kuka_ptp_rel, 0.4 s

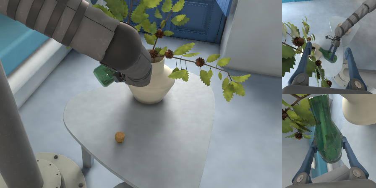R joints 60 30 -114 74 -16 36 -67, 459 6 687, -5 87 -49, 43 -42 -80, 88. L joints 54 53 -61 124 -118 61 -24, 480 55 976, 25 -72 -65, -94 -33 0, 124. Camera 137 -844 1318, 37 67 -64, 89 -45 4

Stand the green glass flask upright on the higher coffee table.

R: PTP_REL {A1 -10.21, A2 10.09, A3 10.42, A4 7.34, A5 -0.22, A6 -15.11, A7 -8.97}
R: GRIP(78.9)
